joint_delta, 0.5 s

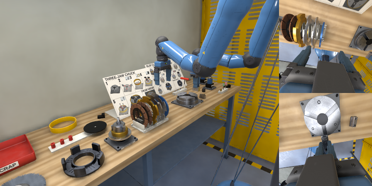R joints -4 5 95 0 -101 5, 470 -190 150, 0 0 -100, -2 -100 0, 16. L joints -13 18 97 0 -114 13, 520 114 249, 0 0 -100, 0 -100 0, 94. Torso joints 845. Base. Camera -146 899 533, 71 -63 -33, -68 -73 -7

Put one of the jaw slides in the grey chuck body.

R499473520501507500484 L499499503500499501500
